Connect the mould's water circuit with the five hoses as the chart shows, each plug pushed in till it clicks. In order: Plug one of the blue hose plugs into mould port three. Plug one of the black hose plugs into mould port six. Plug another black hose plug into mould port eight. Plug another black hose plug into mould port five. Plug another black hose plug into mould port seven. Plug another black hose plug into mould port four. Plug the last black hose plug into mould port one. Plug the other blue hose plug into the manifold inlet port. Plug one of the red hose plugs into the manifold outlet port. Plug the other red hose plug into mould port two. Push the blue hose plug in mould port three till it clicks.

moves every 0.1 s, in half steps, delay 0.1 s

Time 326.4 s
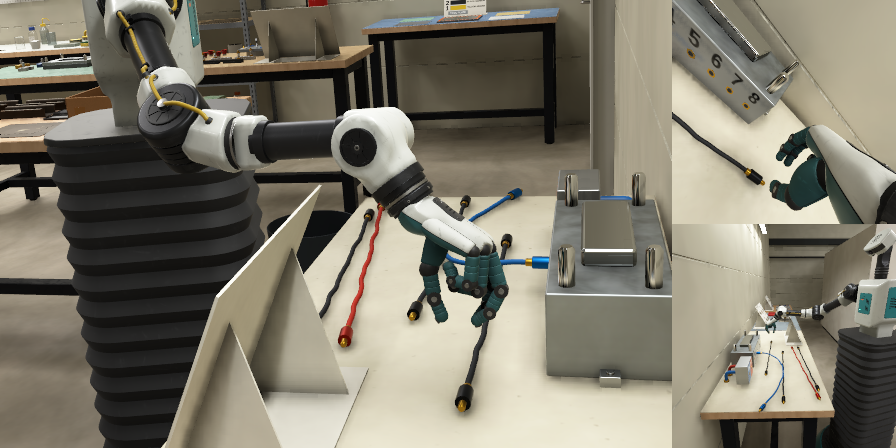C518 R528605486492598483597503474027t515526624i524568625m506568625r490540566l479539559e445555548

hold
R501520504
R501546504
R501568504
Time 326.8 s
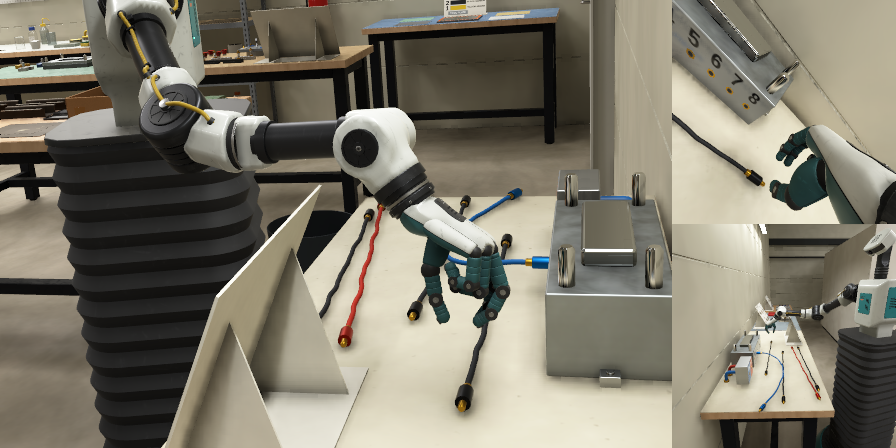C518 R529608486492598483597503474027t515526624i524568625m506568625r490540566l479539559e447557550

R500572502
R501566504
R499554504500500500500
R499538504
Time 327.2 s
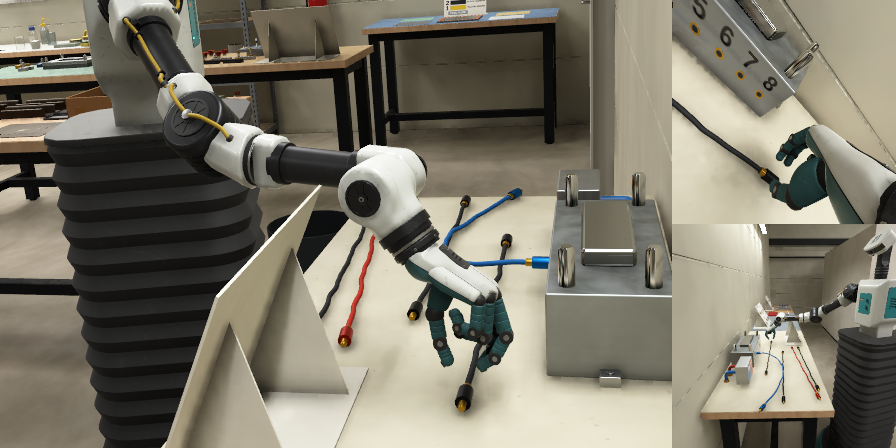C518 R530623486492598484597504474027t515526624i524568625m506568625r490540566l479539559e454559555

R497526503
R497518505
R495510505
R497504507
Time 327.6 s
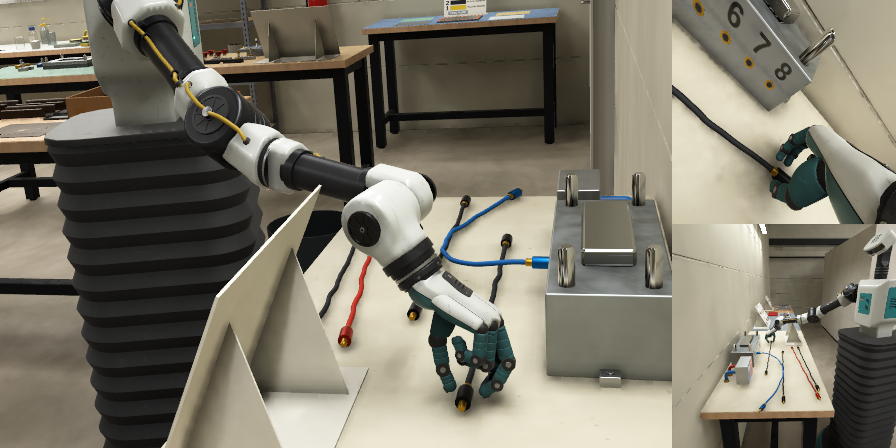C518 R530629486492598484597504474027t515526624i524568625m506568625r490540566l479539559e460558557

R495498505
R495498505
hold
Ri500501500
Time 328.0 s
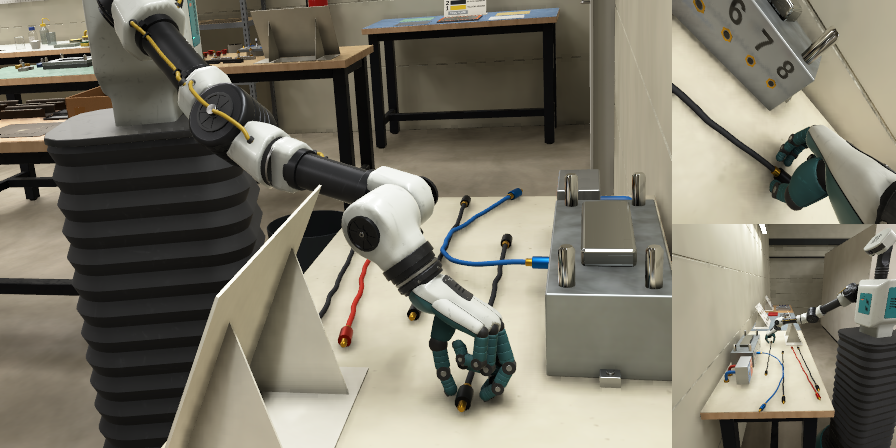C518 R530629486492598484597503474026t515526624i524567625m506568625r490540566l479539559e460557557

hold
Rt500505500i500497500m500496500
R493500506
R491500506t500505500m500496501
Rt500505500i500496500m500496500
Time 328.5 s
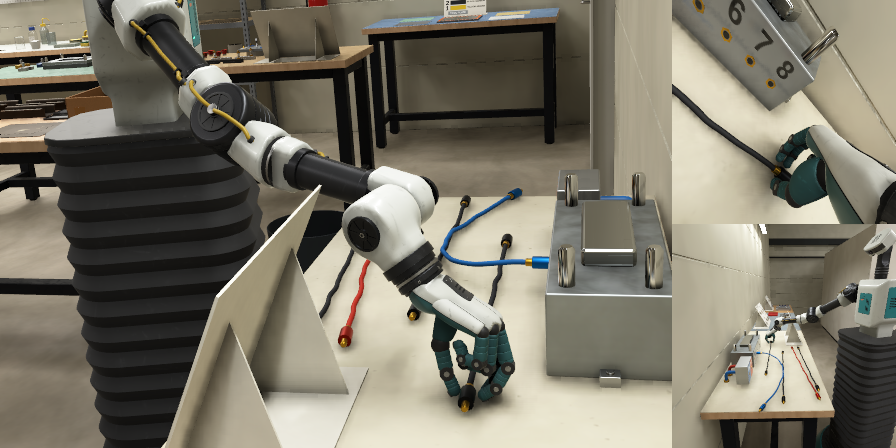C518 R530629486493598483597503474020t515530625i524566625m506564625r490540566l479539559e460558557

Rt500505500i500496500m500495500
Rt499500500i500496500m500499500
Ri500495500
Ri500495500
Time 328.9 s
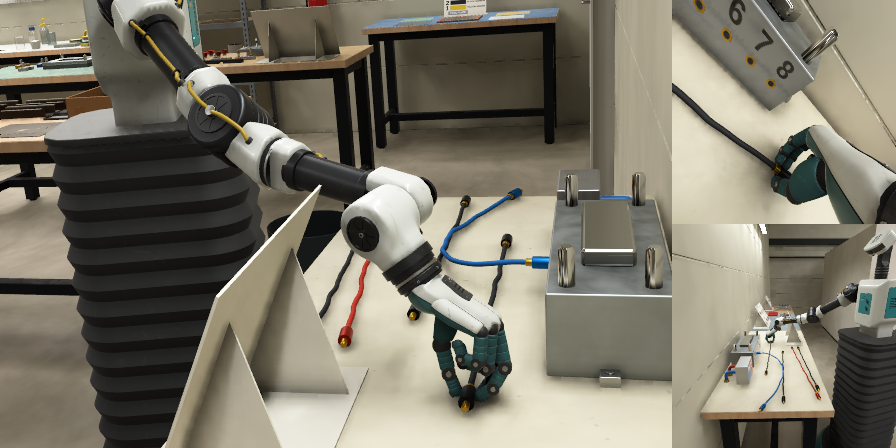C518 R530629486493598483597503474017t515531625i524562625m507563626r490540566l479539559e460558557

Ri500495500
Ri500494500
R493492508i500494500
R498474511i500493499
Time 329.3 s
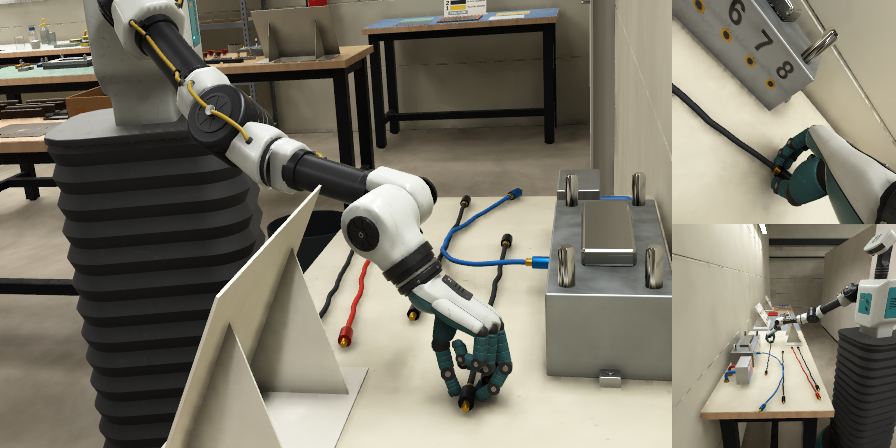C518 R530629486492598484597503474015t515530625i524557626m506563626r490540566l479539559e459558557

R506460525500494500500t501511497i499496498m500495498r500500499l500500499
R516452552500482500500t503520493i498493496m499491496r500500497l501500497
R520462582500472500500t503517495i498495497m499493497
R525468603500464500500t502517495i498492497m499493497r500500497
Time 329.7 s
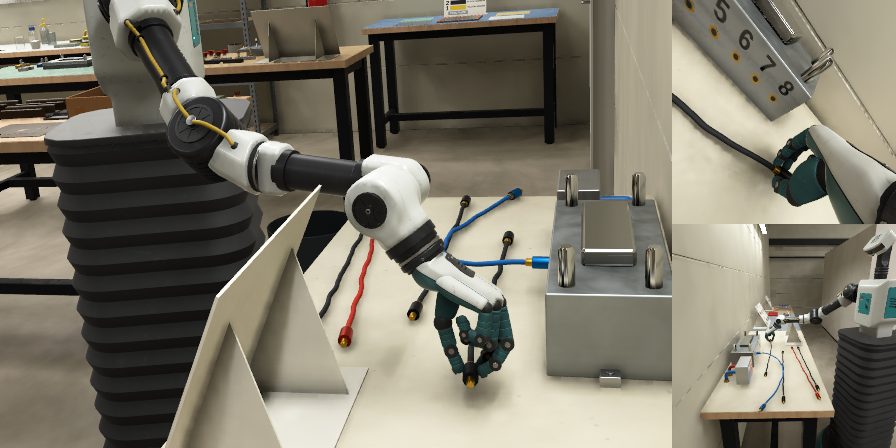C518 R533622494494598482599503484011t515533624i524557626m506561625r490540564l479539557e449563555

R527478613500458500500t502518494i498490496m500491496r500500497l501501497
R529482612500456500500t502520493i498489496m500490496
R529486614502454500500t502523491i497488495m500489495r500500497
R528486615502454502500t503524491i497487495m499488495r500500497l500500498
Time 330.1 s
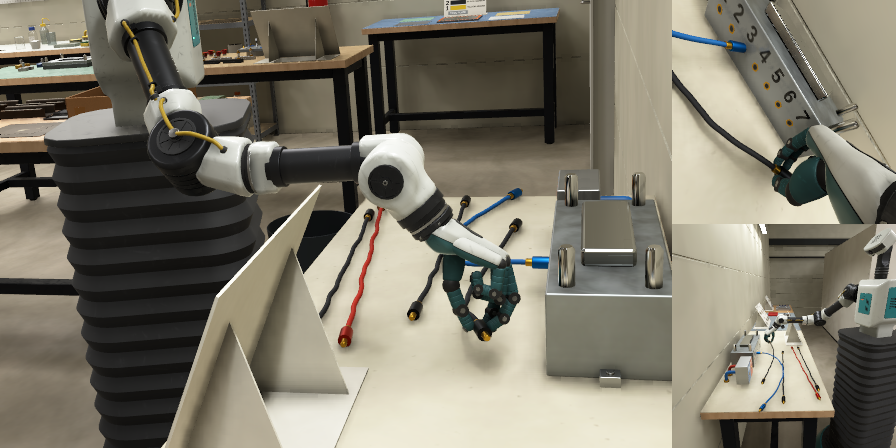C518 R539619516499598481599503513011t515533624i524557626m506561625r490540561l479540554e444567556

R524486609500452502500l500500498
R521486602499450504500r500501498l500500498
R514486589495448507500
R506488574494448510500
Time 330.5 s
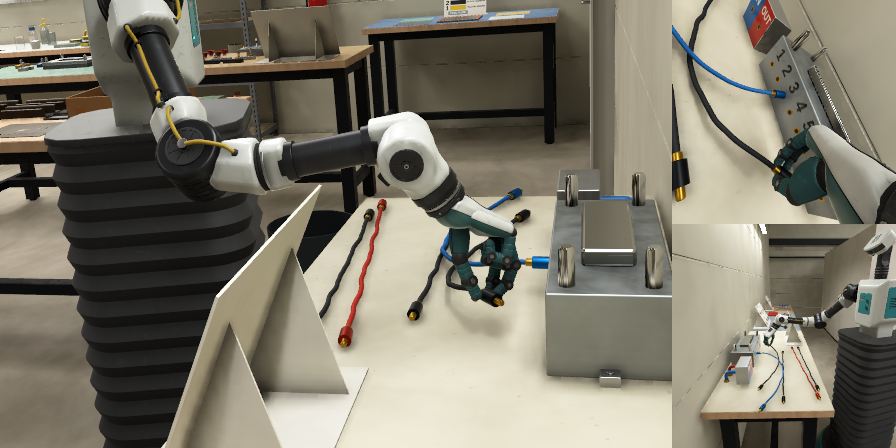C518 R543617536503598480589507546011t515533624i524557626m506561625r491541558l479540552e447570561

R496492556490448510500r499501499l500501499
R490494539488452511500t502522492i498488495m500489495
R485496526486456511500t502520493i498489496m500490496r500501499
R484496518488462509500t502517495i498490497m500492497r500501499l500501499
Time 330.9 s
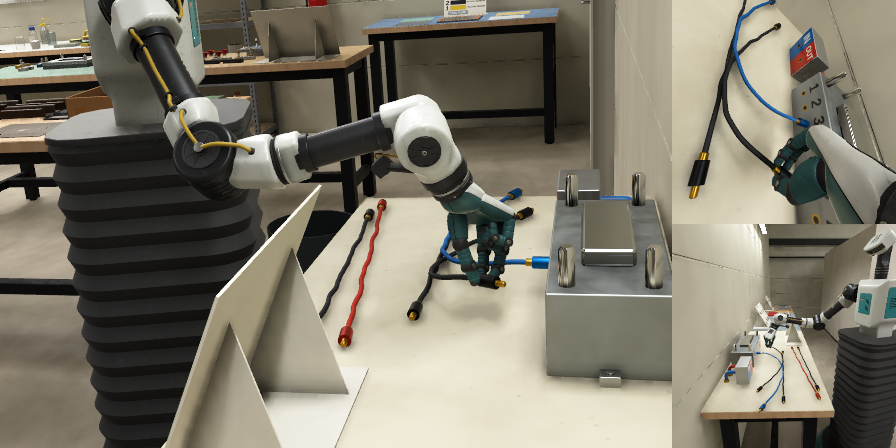C518 R542616545504596473568518571011t515533624i524557626m506561625r490541557l479541551e452571565

R485498514489468507500
R488498511491474504500r500501499
R490496510491480504500t501518494i498489496m500491496
R492496508493484504500
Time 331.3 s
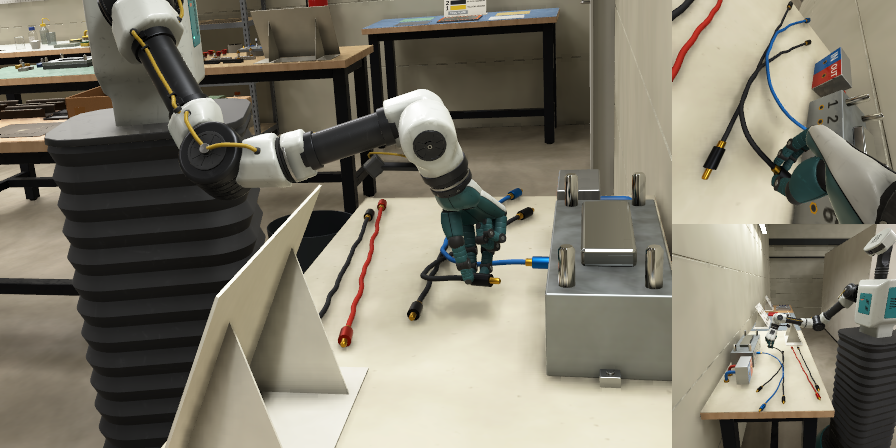C518 R540616546506594467552525581011t516533624i524558626m506560625r490542556l478542551e453572566

R493496506495488503500t501519493m499491496
Rt501522492i498487495m499490495
Rt502524491i497486495m499489495
Rt502525490i497485494m499488495
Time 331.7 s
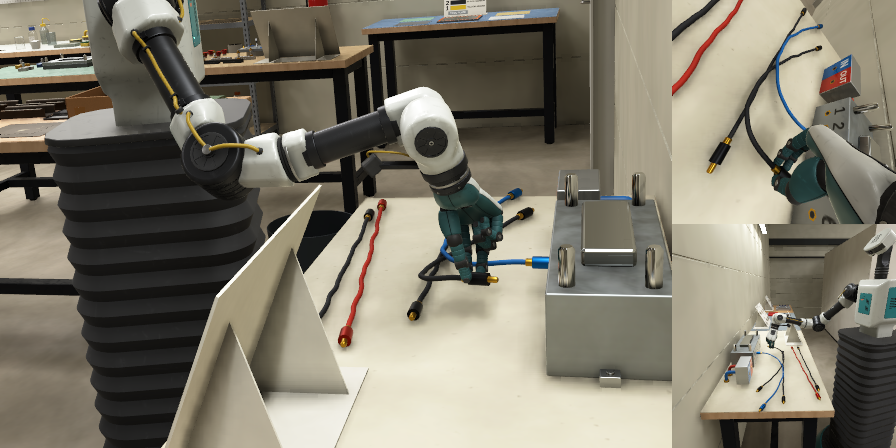C518 R539616547507593465548528583010t516533624i524558626m506560625r490543556l478542550e453572567

hold
B500499500
B501492500
B504480501
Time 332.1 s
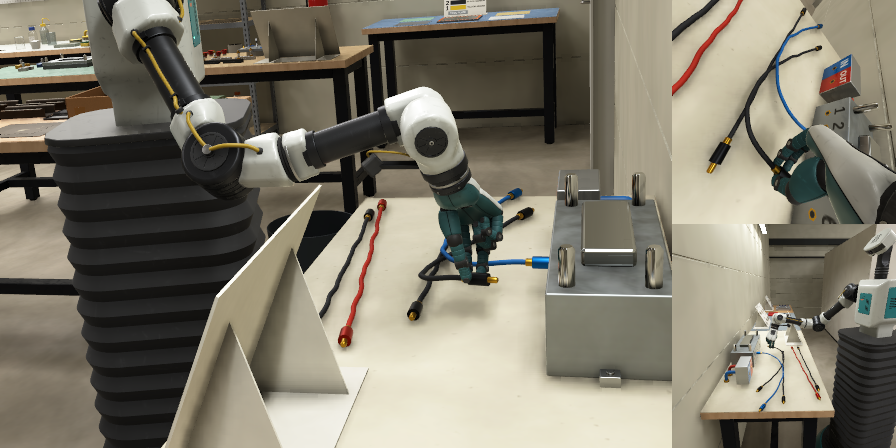C518 R540616546507593465548528583010t516533624i524558626m505559625r490543556l478542550e453572566

B506469502
R500502492 B507465502
B506469502
B504480501
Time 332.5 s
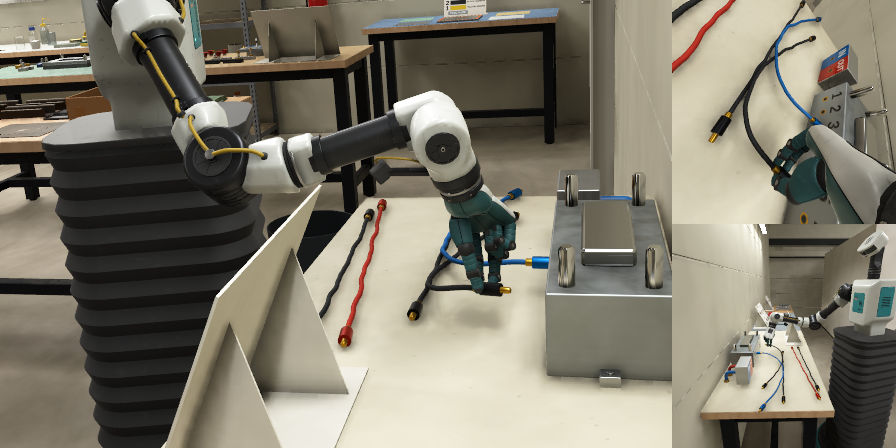C518 R543617532507594466547527584010t516533624i524558626m505559625r490543556l478542550e456572553

hold
hold
hold
Rt501519493i498488496m500491496r499501500
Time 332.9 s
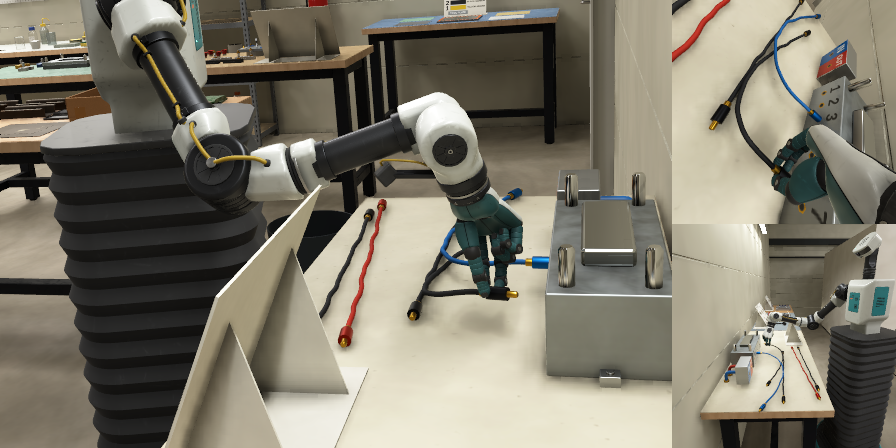C518 R543616533507593465547528584010t516533624i524557626m505559625r490543556l478542550e456573551

Rt501518494i498489496m500492496
hold
Rt501519494
hold
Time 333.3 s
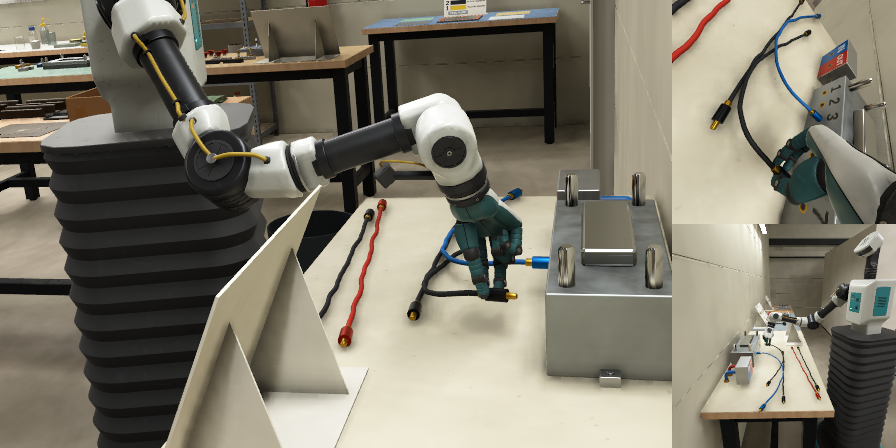C518 R543617531507594465547528584010t516532625i525557626m506559625r490543556l478542550e457572551

Rt501520493i497488496m500492497
Rt501519494i497489496
hold
hold
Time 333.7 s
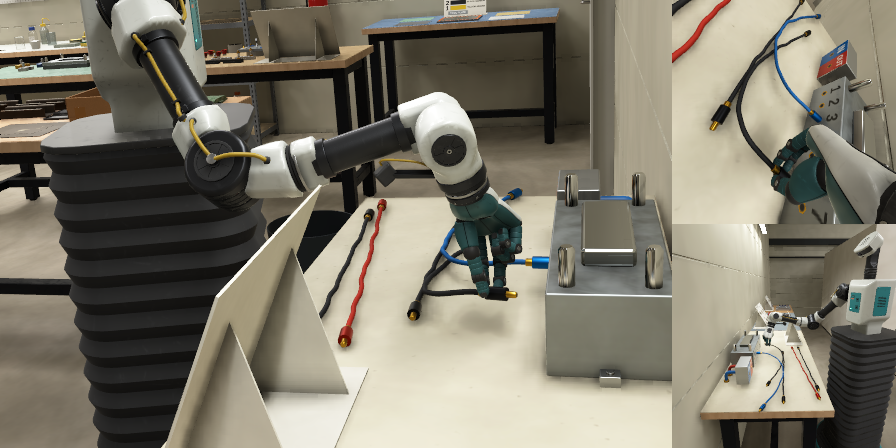C518 R543616532507593465547528584010t516532625i524557626m506559625r490543556l478542550e457573551

R507496503500490500500
R514496507500480500500
R517494511500472500500
R514494509500472500500
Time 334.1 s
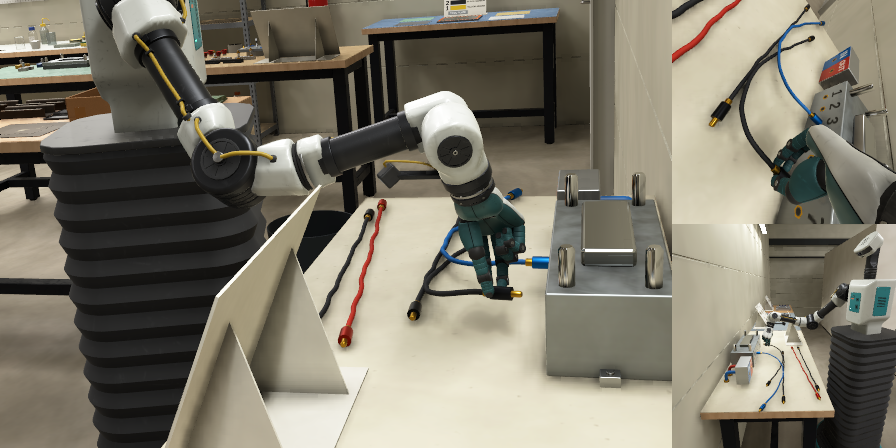C518 R545616532510594466540528587010t516532625i524557626m506559625r490543556l478542550e459572552

R503492505500478500500
R494494501500486500500
R497502497500492498500
R507512496t501521493i498488496m500491496
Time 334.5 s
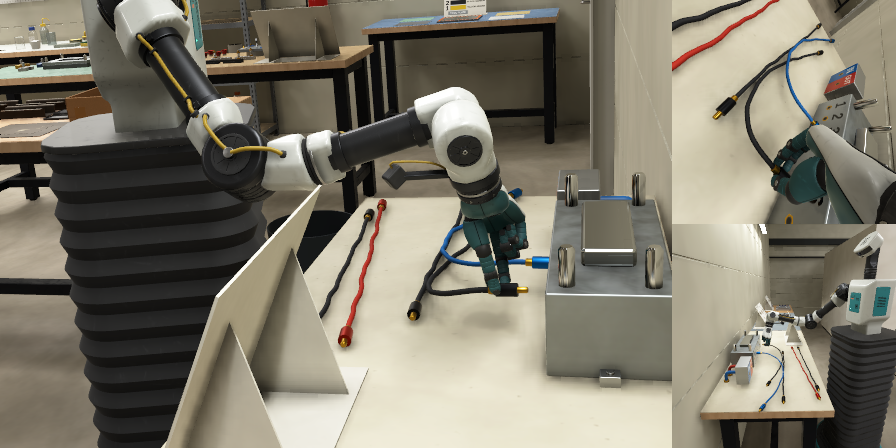C518 R547616533515593468527528592010t516532625i524557626m506559625r490543556l478542550e463571553

R508510500t501523492i497487495m500490496
Rt501521493i498488495m500491496
R498496502t501520493
Rt501522492i498487495
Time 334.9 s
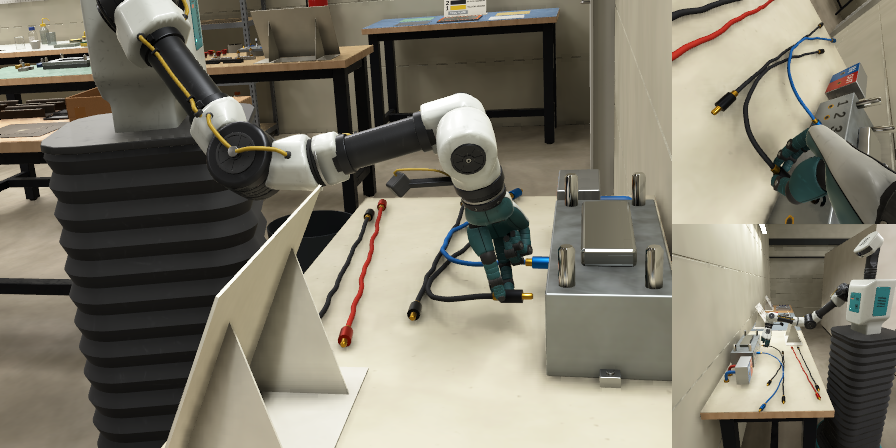C518 R548618533515593468527527592010t516533625i525557626m507559625r490543556l478542550e464570554

Rt501524491i497486495m499489495
Rt502527489i496485494m499488494
hold
R496496501
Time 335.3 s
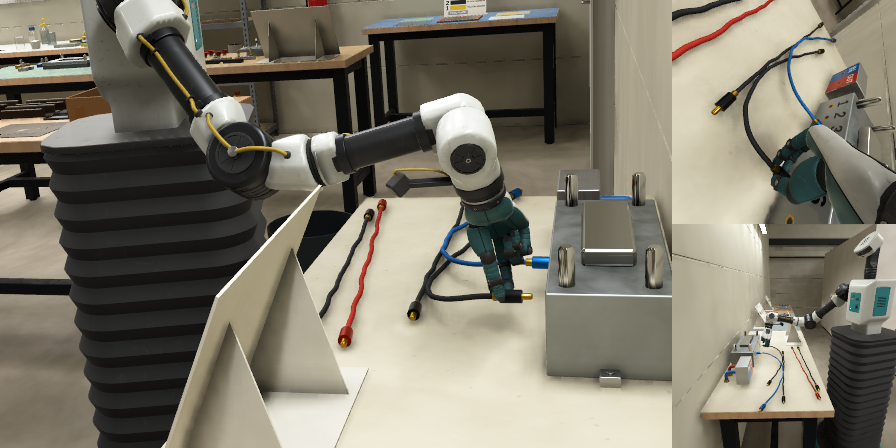C518 R548618532515593468527527592010t516533625i525557626m507559625r490543556l478542550e464570554

hold
hold
hold
R502500502498492500500
R508502500498484500500
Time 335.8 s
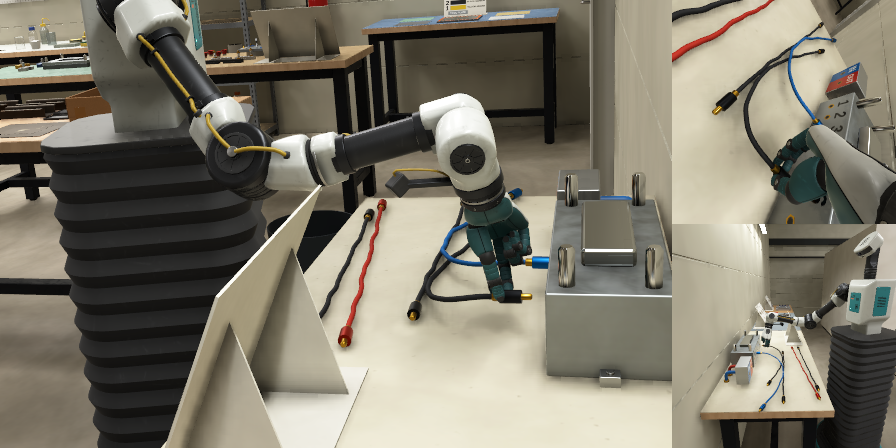C518 R548618532515593468526528593010t516533625i524557626m507559625r490543556l478542550e465570555

R513502501498482498500
R513498501498486498500t501523492i497486495m499490495
R513498501t500519494i497488496m499491497
R512496499t501521493m499491496
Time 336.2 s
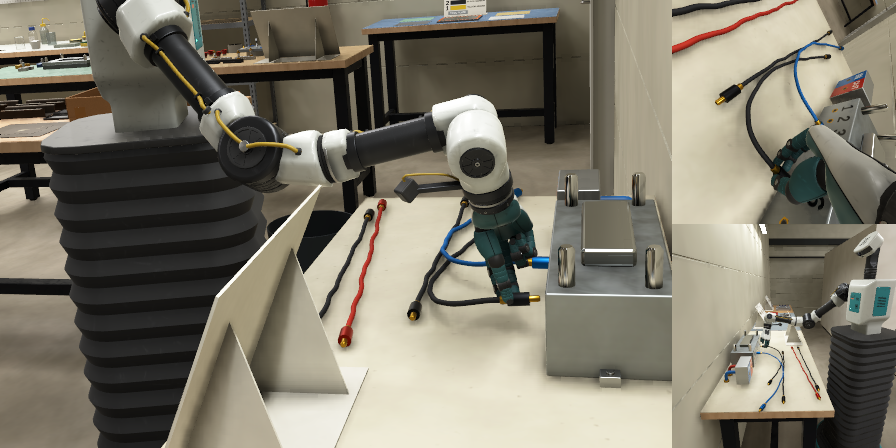C518 R551619532519593468517529594010t516533625i525557626m506559625r490543556l478542550e469568557

R510496498t501524491i497486494m499489495
R508496498t501526490i497484494m500488494
R506496499t502527489m500488494
R504496501
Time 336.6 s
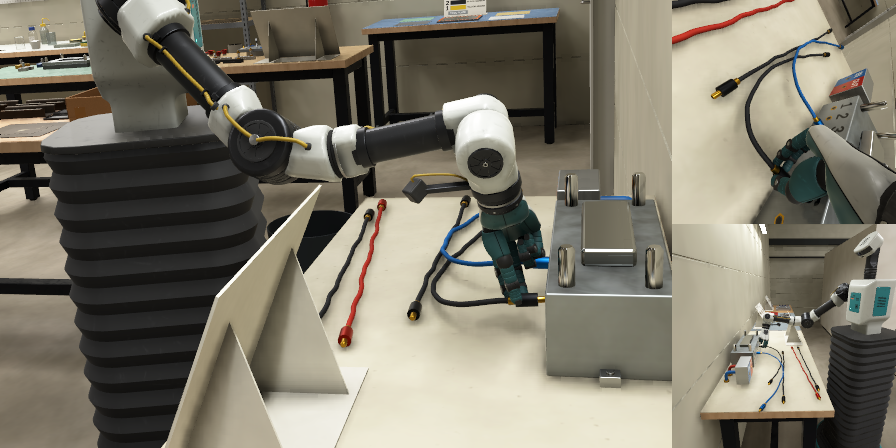C518 R553619531519593468517529594010t516533625i525557626m507558626r490543556l478542550e472567558

hold
hold
R498494502
hold
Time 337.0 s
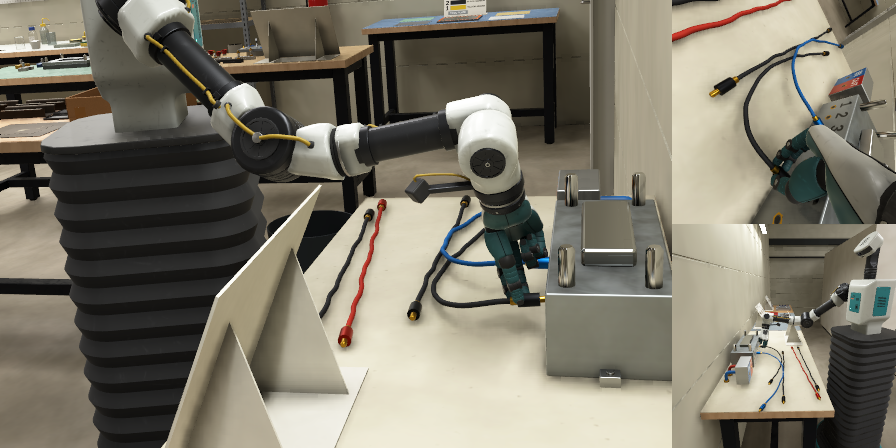C518 R554619531519593468517529594010t517533625i525557627m507558625r490543556l478542550e473566558

hold
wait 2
R500494502499500496500
R504494499499500494500
R506492499498500492500
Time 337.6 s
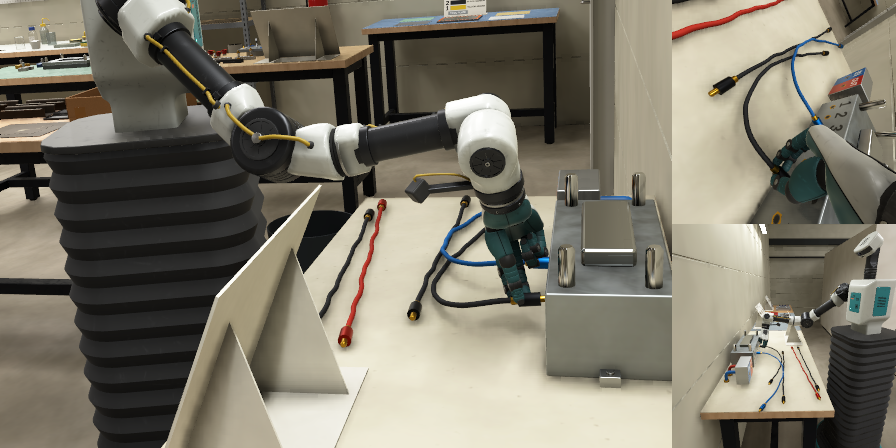C518 R554619531520592468518529594010t517533625i525557627m507558625r490543556l478542550e472566558

R506492499498500490500
R508490498
R512490497499498494500
hold
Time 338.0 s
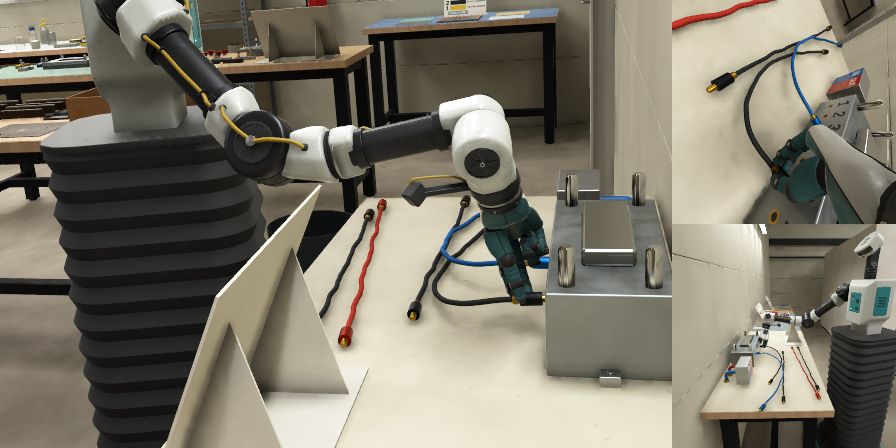C518 R555619531524591467519529594009t518533625i526557627m507558625r490543556l478542550e472567557

R508492498500500500500
hold
hold
R502494500498500498500
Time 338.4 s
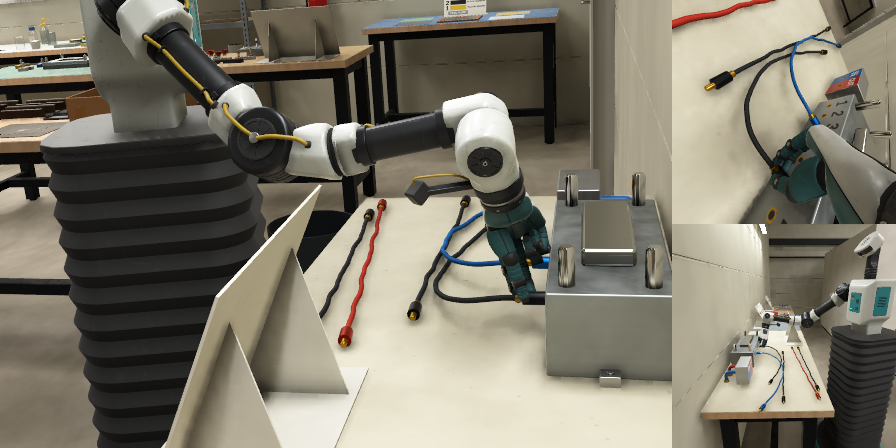C518 R556618531524592468518528594009t518533625i526557627m507558625r490543556l478542550e472566558

R498494502497500497500
R495494503
R493494504
hold
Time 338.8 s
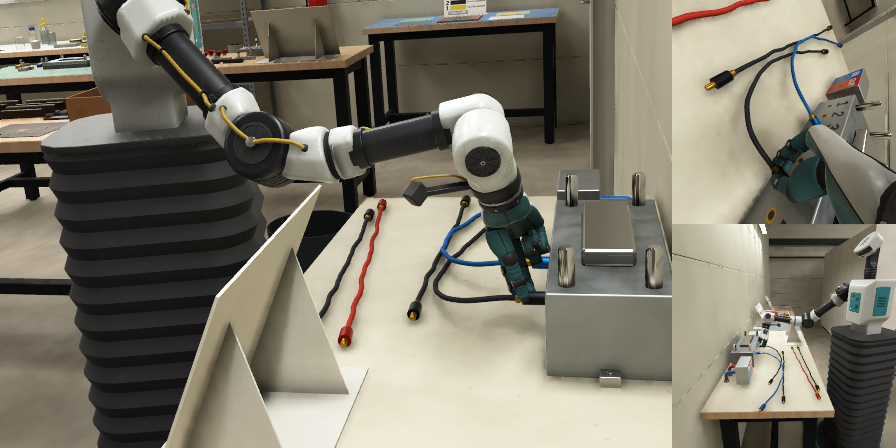C518 R555618531525591467519529594009t517533625i526557627m507558625r490543556l478542550e470568557

hold
hold
Rt501524491i496486494m499490495l500500501
Rt499511496i498496497m499498498r500500503
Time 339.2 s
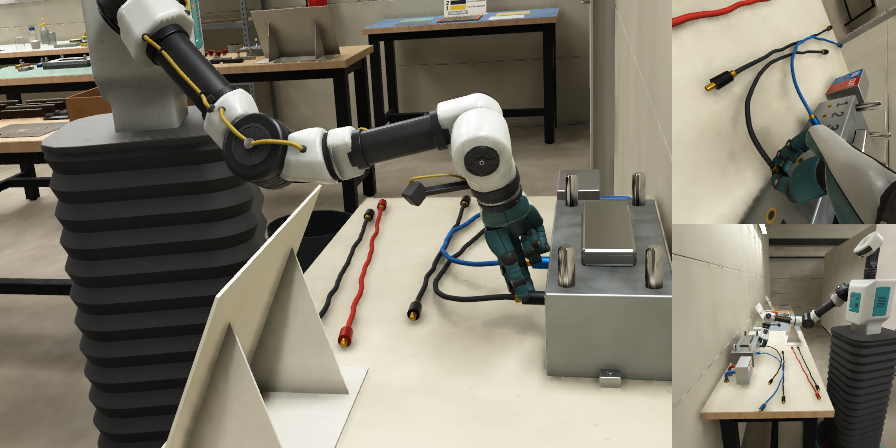C518 R555618531525591467519529594009t517533625i525557627m507558625r490543556l478542551e470568557

Rt499496499i499508499m500508499r501496506l501498504
Rt498491500i500511500m500511500r500497509l501498505
Rt499489500i500511499m500511500
Rt499492500i499507499m500505500r500500504
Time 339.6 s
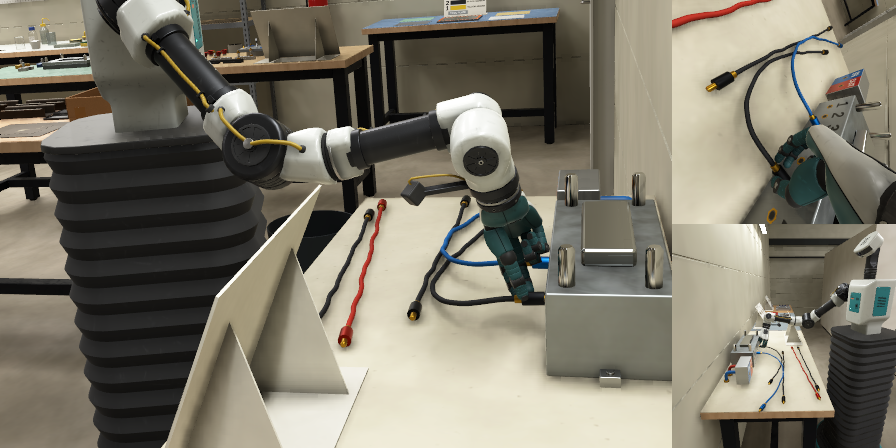C518 R555618531525591467519529594023t515529624i525566626m507567625r490540563l479540555e470568557

Rt500497500i499502499m500501500l500500502
hold
Rt500501500l500500502
Rt500501500l500500502
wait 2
